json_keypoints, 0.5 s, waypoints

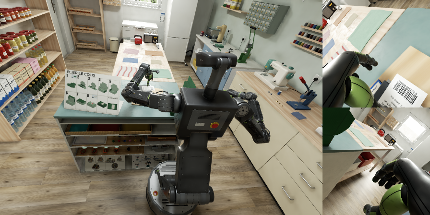R 392 -342 1013, 36 21 -91, 78 45 42, 47, tips 15 16 125, 21 77 125, 4 78 125, -12 78 121, -28 80 109. L 608 296 992, 4 -2 -100, -96 29 -4, 93, tips 15 7 124, 24 -101 125, 6 -100 125, -10 -40 66, -21 -39 59. Base. Camera -618 347 1701, 77 -12 -63, -6 -99 12
{"right": {"points": [347.9, -367.7, 1121.7, 365.4, -357.6, 998.8, 417.9, -327.2, 1027.0], "thumb": [15.2, 15.6, 124.6], "index": [21.2, 77.1, 125.3], "middle": [3.6, 77.9, 124.9], "ring": [-12.4, 77.8, 121.4], "little": [-28.0, 80.4, 108.9]}, "left": {"points": [603.8, 298.5, 1112.1, 554.4, 312.7, 989.9, 662.2, 280.0, 994.5], "thumb": [15.0, 7.1, 124.3], "index": [23.9, -100.9, 125.3], "middle": [6.0, -100.4, 125.3], "ring": [-10.3, -40.0, 66.0], "little": [-21.1, -39.5, 59.2]}, "base": [0.0, 0.0, 0.000]}

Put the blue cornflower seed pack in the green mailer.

{"right": {"points": [347.9, -367.7, 1121.6, 365.4, -357.4, 998.7, 418.0, -327.0, 1026.9], "thumb": [15.3, 15.9, 123.8], "middle": [3.7, 77.2, 125.0], "ring": [-12.3, 77.6, 121.3], "little": [-27.9, 80.4, 108.8]}, "left": {"points": [681.1, 350.9, 1097.6, 627.3, 353.1, 976.5, 739.8, 348.8, 978.7], "thumb": [15.1, 7.0, 124.1], "index": [23.8, -100.1, 125.3], "middle": [6.0, -100.2, 125.2], "ring": [-10.4, -39.9, 66.0], "little": [-20.8, -39.5, 59.2]}, "base": [0.0, -0.1, 0.000]}
